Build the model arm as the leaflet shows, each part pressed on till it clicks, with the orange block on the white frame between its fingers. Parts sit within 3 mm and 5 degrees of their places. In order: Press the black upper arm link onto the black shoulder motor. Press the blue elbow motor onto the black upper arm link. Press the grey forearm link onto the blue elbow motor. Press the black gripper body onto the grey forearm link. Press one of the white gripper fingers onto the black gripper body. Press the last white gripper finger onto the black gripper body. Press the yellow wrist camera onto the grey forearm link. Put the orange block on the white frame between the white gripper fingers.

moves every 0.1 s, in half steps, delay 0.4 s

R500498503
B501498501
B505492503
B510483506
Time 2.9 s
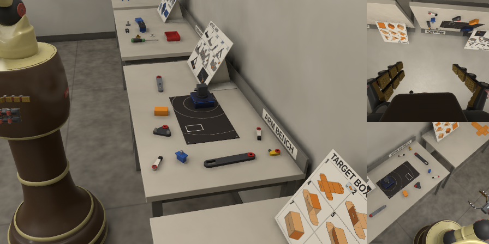C532 R368648508598507516483512598132e305542525

B515474509
B520465511
B525458514
B529451516
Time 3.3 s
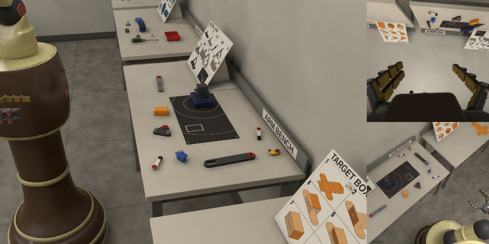C532 R370648506598507517482512598132e307542521

B532446519
B535441520
B537438521
R503496503 B539436521
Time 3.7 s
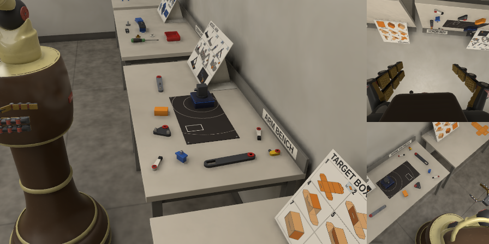C532 R384648491598507521479512597132e320542505

B539436522
B538437522
B536439521
B534442519
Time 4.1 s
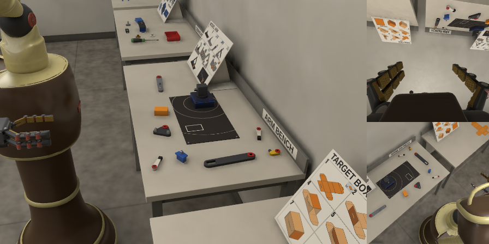C532 R405648471596507526473512596132e341542482

B532447518
B528453516
B524460514
B519467511
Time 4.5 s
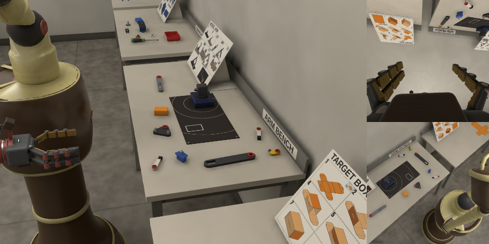C532 R429648452594507532467512594132e364542459

B514476508
B509485505
hold
hold
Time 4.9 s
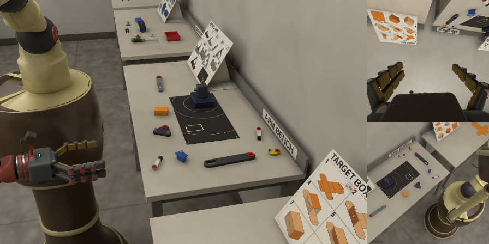C532 R446648440593507536464512592132e380541445

hold
hold
hold
hold
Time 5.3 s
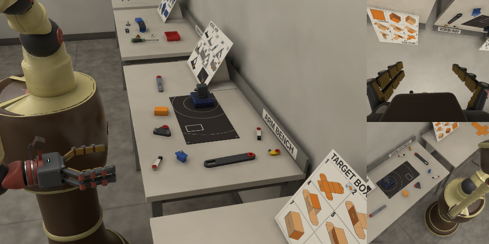C532 R449648438593507537463512592132e384541442

hold
hold
hold
R500500503
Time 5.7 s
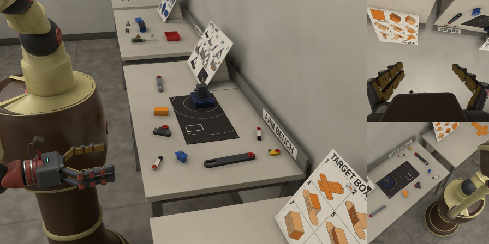C532 R449648438593507537463512592132e384542441

R498510501e500516497
R498522501e500528497
R500532503e502540499
R501540502e502546496
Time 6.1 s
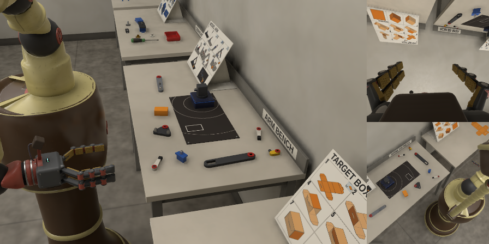C532 R449648438593507536463512592132e384542441

R500548503e502554493
R500548503e500554494
R500548503e502552496
R500542503e502548499
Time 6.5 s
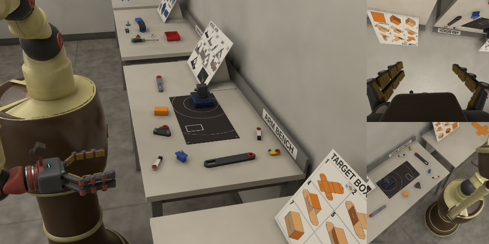C532 R449655438593507537463512592132e384549441

R498540501e502546499
R498540501e500546497
R500540503e500546497
R500538503e502544499
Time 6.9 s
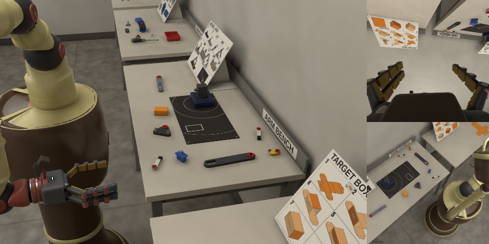C532 R449665438593507537463512592132e384559440

R500540503e502546499
R500538503e502544499
R500536503e502542499
R498536501e500542497
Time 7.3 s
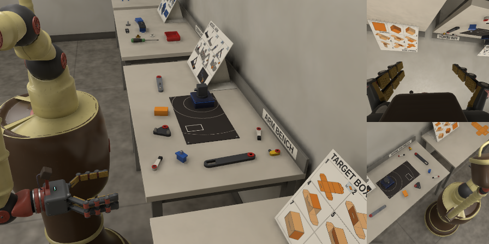C532 R449674438593507536463512592132e384567440

R498536501e500542497
R500536503e500542497
R500532503e502538499
R500532503e502538499
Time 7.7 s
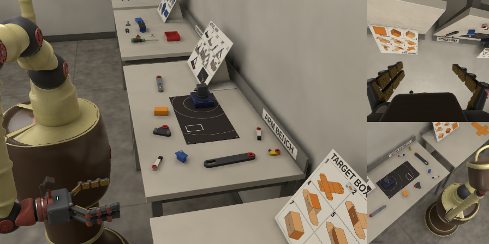C532 R449682438593507537463512592132e384575441

R498532501e502538499
R500534503e502540499
R500532503e502538499
R501526502e501532502
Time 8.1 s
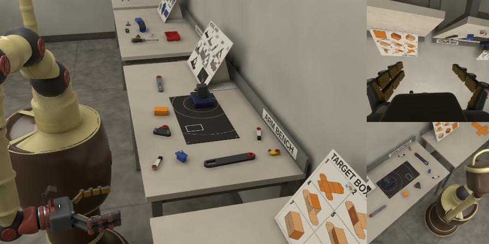C532 R449689438593507536463512592132e384583441

R500514500e501522504
hold
hold
hold
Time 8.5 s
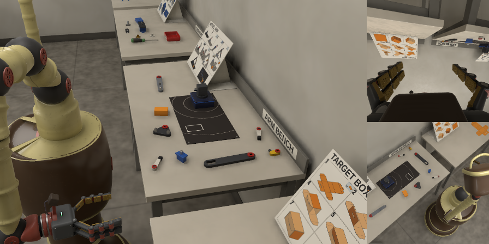C532 R449696438593507536463512592132e384590441

R500500503
hold
hold
R504498507495496504500
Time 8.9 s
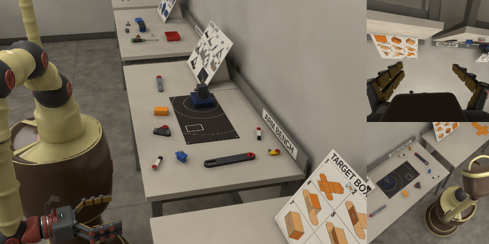C532 R449697438593507536463512592132e384590442

R510498512491490508500
R528500523483482514500
R545504537477474517492
R566504552472466519500
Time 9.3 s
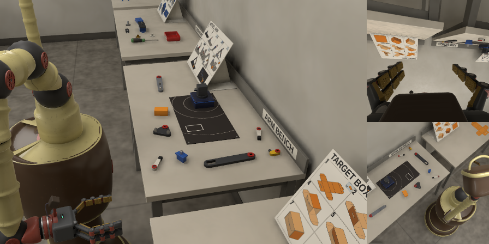C532 R449697438592508537462512592132e384590442

R578506563469462519481
R586506566468462515500
R587506570467462510475
R587506570466462506500
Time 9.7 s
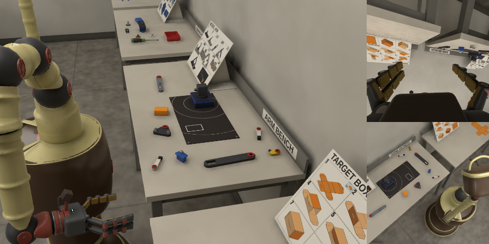C532 R458698445584523550446520582132e395583447

R584504570464460504481
R584504570463458500500
R583504571463456497484
R581504573464452494500
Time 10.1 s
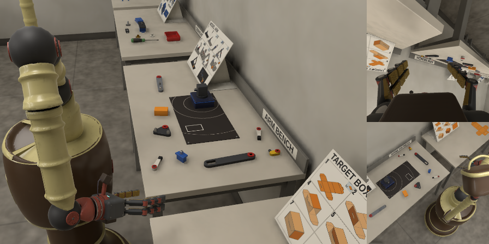C532 R476700459565543563424531558103e413575458

R579504574462450493481
R579504574461448491500
R579502574462446490489
R578502575464442489500
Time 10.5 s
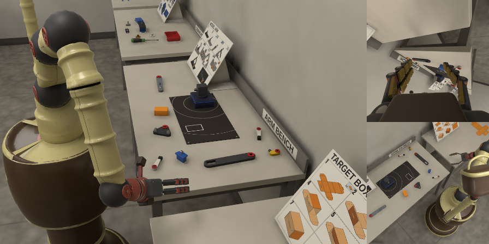C532 R493701473545559567412542522082e429570471

R576502577464440489493
R575502578464438486500
R575500578467438486500
R573500579468438488500
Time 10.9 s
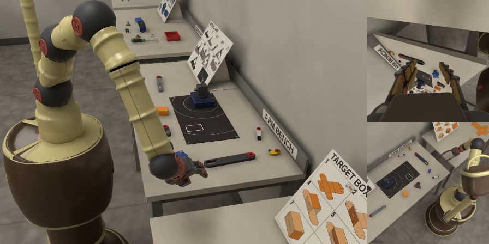C532 R510703488523574563415547476063e442568485

R576500580468438488500
R576500580470440486500
R576502580471440488500
R578500578471444488500
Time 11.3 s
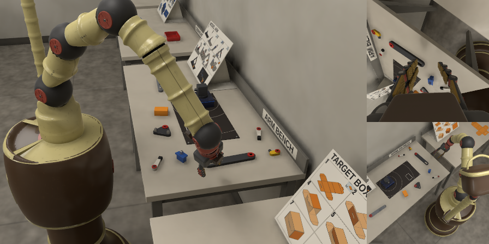C532 R525704504505586550440542433060e454569500

R576502580472446489500
R575502575474452488500
R573504572475454487500
R565506563477460488500
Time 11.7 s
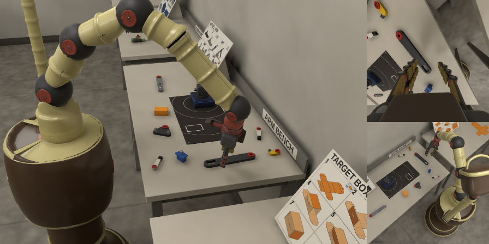C532 R541705520494595531477529407060e464573516

R554508554480466489500
R538510538482474489500
R526508525487480490500
R513504512492488494500
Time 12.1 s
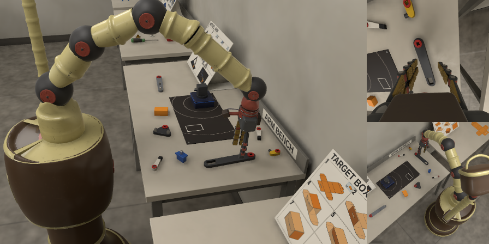C532 R556707535494599512511512401060e471579530

R508502506496494495500
R503500500497498497500
hold
R497498500
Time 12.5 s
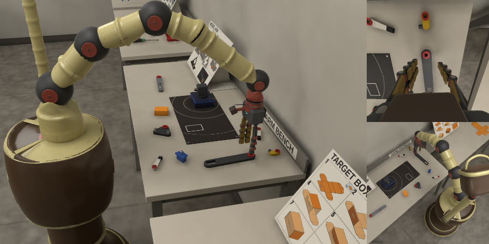C532 R563709541499600501526501403060e474582537

hold
hold
hold
R497496500
R496494498
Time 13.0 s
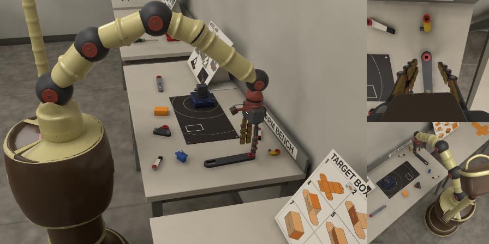C532 R563709541500600500527500404060e474582537

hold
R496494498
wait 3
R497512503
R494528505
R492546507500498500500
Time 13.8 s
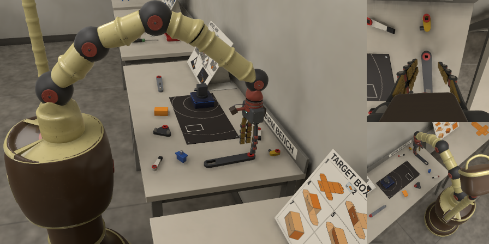C532 R563709541500600500527500404060e473582537

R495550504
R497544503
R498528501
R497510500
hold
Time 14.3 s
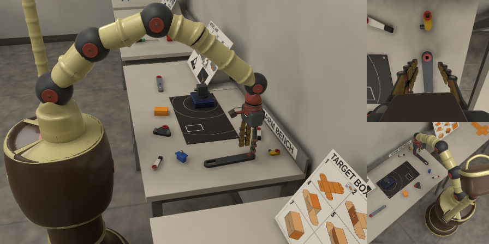C532 R562716542500600500528500404060e476586538

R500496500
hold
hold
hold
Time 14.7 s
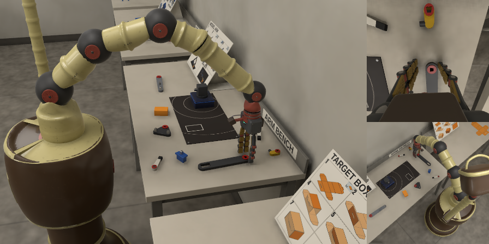C532 R562722542500600500528500404060e477588538

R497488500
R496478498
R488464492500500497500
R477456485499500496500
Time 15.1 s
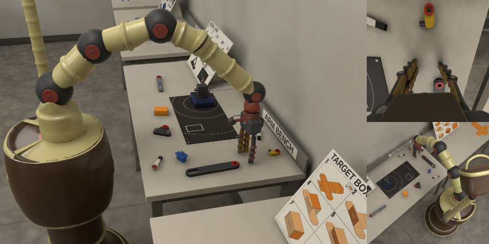C532 R562722542500600500528500404060e477588538

R461450473500500494500
R446452462
R437464451
R438478453498502501500
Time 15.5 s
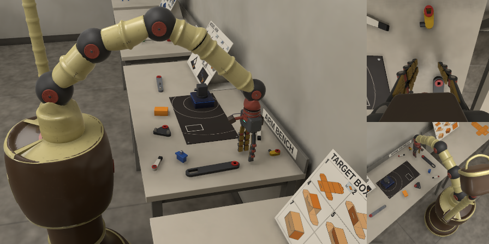C532 R561717541501600500528500404060e473583537

R448494461498504504500
R462500472500504506500
R477504483501502507500
R487504490
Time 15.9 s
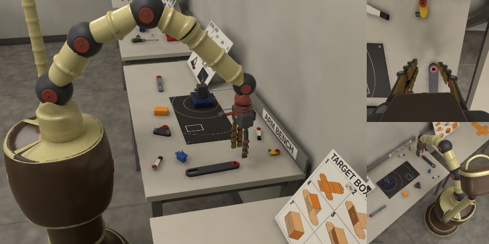C532 R551709533504600500528499404060e465572533

hold
hold
hold
hold
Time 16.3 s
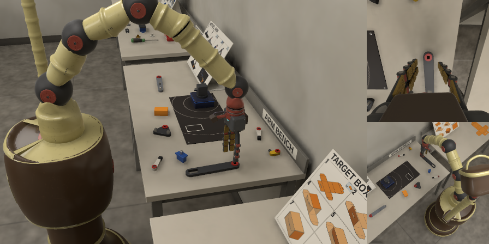C532 R544710528500600500526500403060e463571530

hold
R498510501
R500526500
R500542500
R500544500
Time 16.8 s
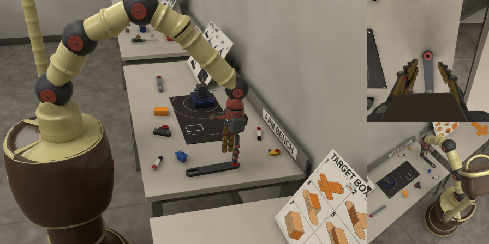C532 R544710528500600500526500403060e463571530

R500536500
R497524500
R497510500
hold
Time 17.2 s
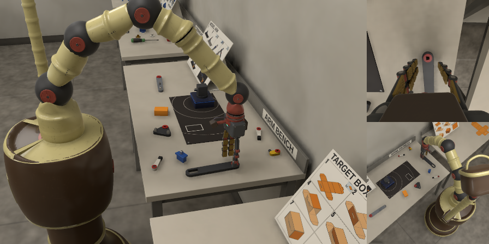C532 R544718528499600500526500403060e467576530

hold
R498496501500500500487
hold
R497496500
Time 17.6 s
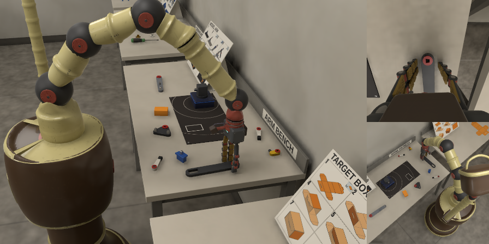C532 R544721528500600500526500403060e468578530

hold
hold
hold
hold
hold
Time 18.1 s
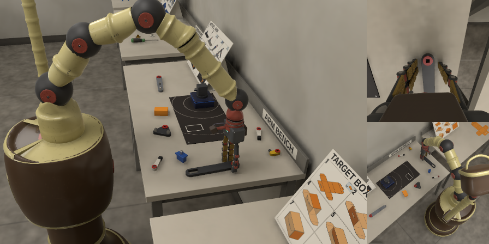C532 R544721528500600500526500403059e468578530

R498496501500500500460
R498496501500500500460
R500496500500500500460
R499498498
hold
R497498500499500498460
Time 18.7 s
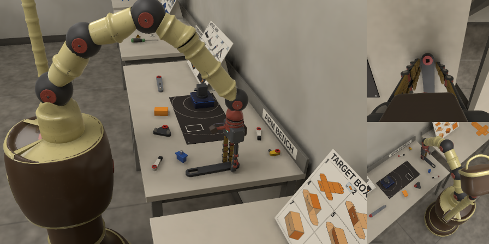C532 R544721528500600500526500403047e468578530

R496496501499500498462
hold
hold
hold
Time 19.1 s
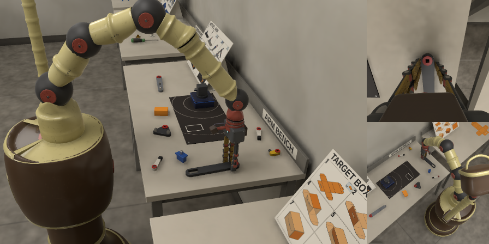C532 R544721528500600500526500403038e468578530

R500496500
hold
hold
hold
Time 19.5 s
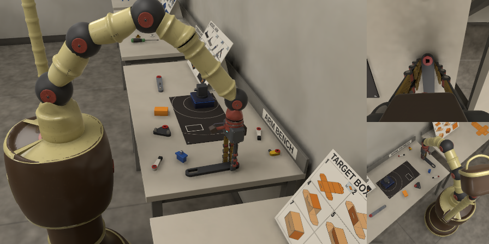C532 R544721528500600500526500403037e468578530

R496490501
R495482504497496500500
R496472514490486498500
R494464529485476497500
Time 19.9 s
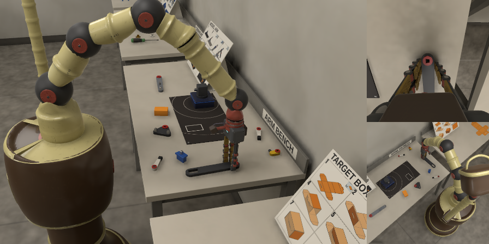C532 R544721528500600500526500403037e468578530

R487460553476464497500
R482458574468454496500
R477460593464446494500
R472462603465442493500
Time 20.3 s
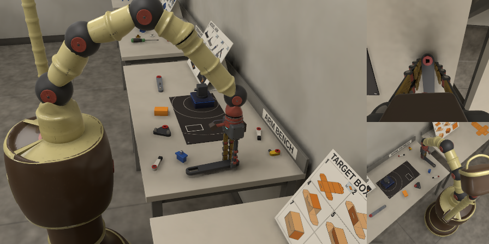C532 R544717530502600494534494406037e466575534

R469466608468440493500
R466468608471440494500
R465472607472440492500
R461472605474440491500
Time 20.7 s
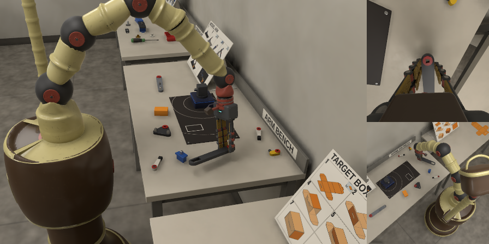C532 R540710547511596474563473427037e458569549

R458474605472438489500
R455474604473438487500
R452476604471438485500
R452478604472438482500
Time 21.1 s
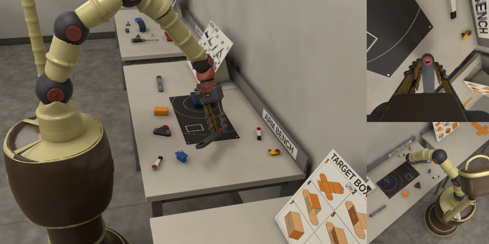C532 R533704569530588464584457467037e447565564

R450480604470438478500
R450484604469438474500
R450486604471440469500
R450490604471444467500
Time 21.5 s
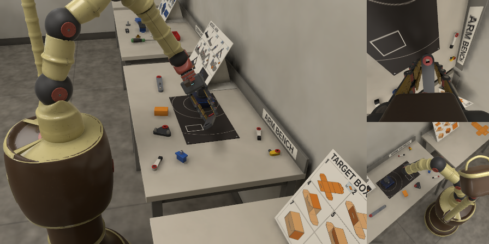C532 R523700591555576465583447514037e434563575

R449494607473448462500
R451500608473450460500
R455504607478452456500
R462506604481456453500
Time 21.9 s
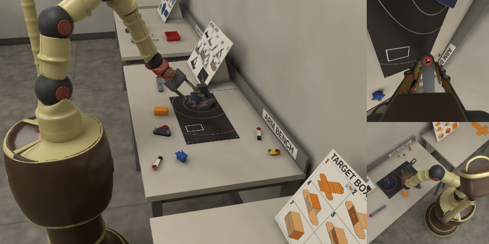C532 R513698612580556479557440556037e424568584

R470510591487462454500
R480510581490468458500
R491508560497476466500
R500504540499482474500
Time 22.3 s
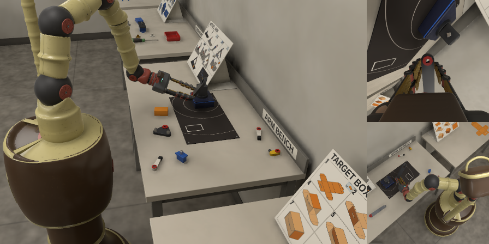C532 R504699634596528501517441579037e418581598

R503502519501488483500
R505498506501494489500
hold
R503498497
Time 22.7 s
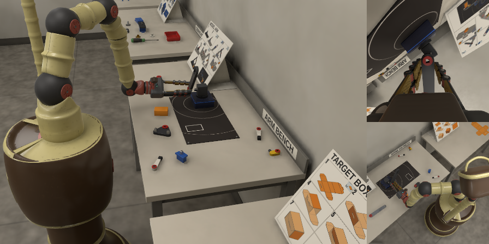C532 R501701648598505518488443582037e419597607

hold
hold
hold
hold
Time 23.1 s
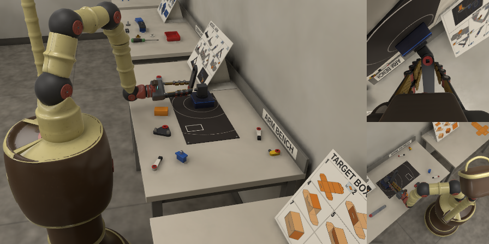C532 R502701649598500521483444581037e420600608

hold
R500494494
Re519498526
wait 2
R499496498
hold
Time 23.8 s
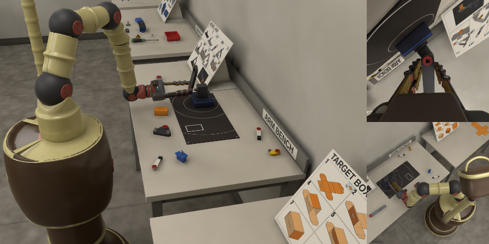C532 R502701649598500520483444581037e421600609

R500498497499500498500
R504500499
R507504499
R511504501
R513502500500498500500
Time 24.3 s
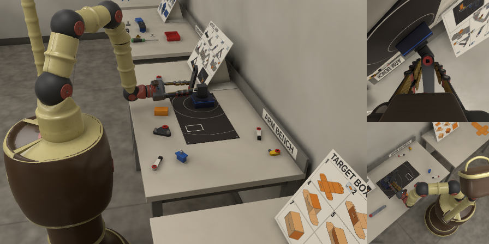C532 R503701649598500520483444581037e422600610

R513496500
R510494499
R506494500
R504496499
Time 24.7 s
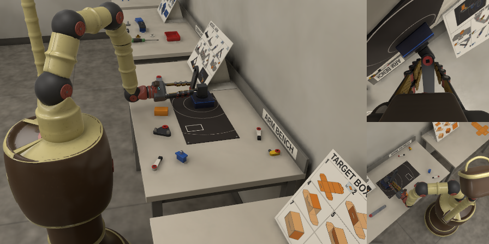C532 R505703649598500520483445581037e424601610

hold
Re507506515
hold
hold
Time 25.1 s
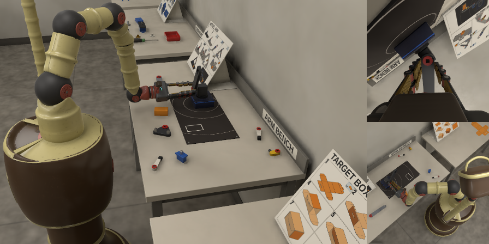C532 R507703650598500521483444581037e425601609

R506496498
R514496501
R517496501
R514496501
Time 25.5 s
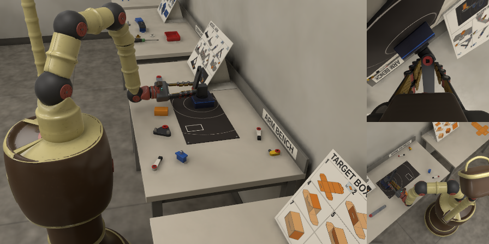C532 R507703650598500521483444581037e425601610

R508494501
hold
hold
R500496497
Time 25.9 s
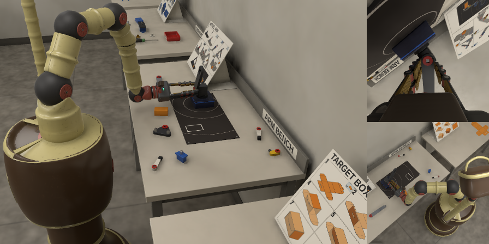C532 R509703650598500521483444581037e427602610

R495496497
hold
hold
R495496497500500497514
